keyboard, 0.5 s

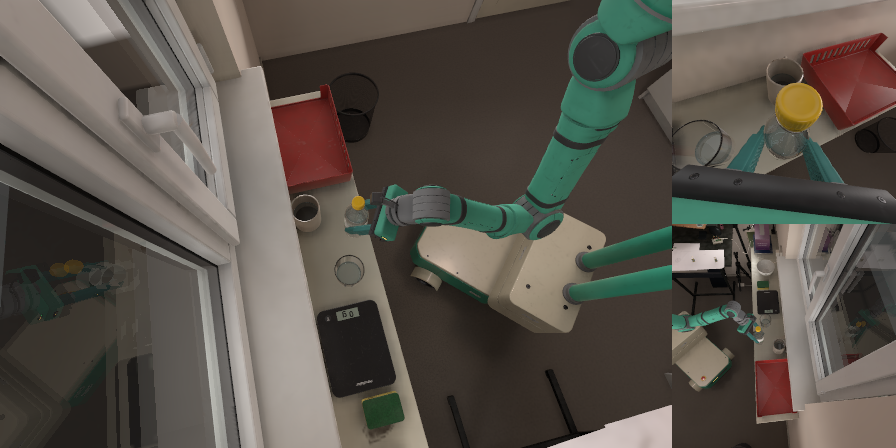R 44 875 300, -54 82 18, 32 0 95, 60. Camera 1686, -1 95 31, 100 1 0

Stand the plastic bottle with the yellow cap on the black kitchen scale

> r27 x10
